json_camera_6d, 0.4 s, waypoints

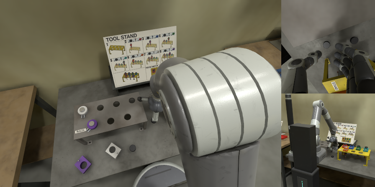R 86 109 779, 0 54 84, 14 -83 53, 40, tips 0 -33 176, 30 30 178, 0 31 178, -30 31 178. Base. Camera 839, 0 -54 -84
{"arm": {"position": [0.086, 0.109, 0.779], "rotation": [-0.990, -0.118, 0.078, 0.141, -0.834, 0.533], "gripper": 0.040, "thumb": [0.000, -0.033, 0.176], "index": [0.030, 0.030, 0.178], "middle": [0.000, 0.031, 0.178], "ring": [-0.030, 0.031, 0.178]}, "base": [0.000, 0.000, 0.000]}

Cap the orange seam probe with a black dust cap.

{"arm": {"position": [0.088, 0.121, 0.796], "rotation": [-0.980, -0.165, 0.113, 0.200, -0.823, 0.532], "gripper": 0.024, "thumb": [0.000, -0.024, 0.175], "index": [0.030, 0.022, 0.178], "middle": [0.000, 0.023, 0.178], "ring": [-0.030, 0.023, 0.177]}, "base": [0.000, 0.000, 0.000]}
